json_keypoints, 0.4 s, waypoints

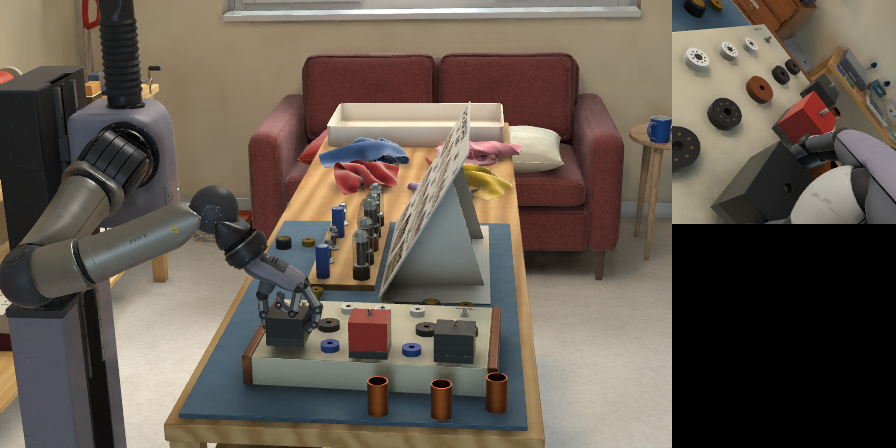R 401 -393 93, -1 2 -100, 100 -4 -1, 50, tips 13 8 105, 20 70 105, 6 70 105, -9 36 46. Base. Camera 667 -1799 718, -13 94 -31, 99 13 -3
{"arm": {"points": [401.4, -394.8, 213.2, 365.9, -391.1, 93.4, 435.5, -393.9, 93.0], "thumb": [13.5, 8.0, 104.6], "index": [20.0, 70.3, 105.4], "middle": [5.8, 70.2, 105.4], "ring": [-9.0, 36.2, 46.4]}, "base": [0.0, 0.0, 0.000]}

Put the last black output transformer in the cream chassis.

{"arm": {"points": [400.8, -393.9, 201.6, 372.8, -390.6, 81.8, 427.5, -392.8, 81.4], "thumb": [15.6, 46.0, 93.7], "index": [18.5, 51.5, 102.4], "middle": [5.0, 49.5, 99.4], "ring": [-9.0, 36.2, 46.3]}, "base": [0.1, 0.1, 0.000]}
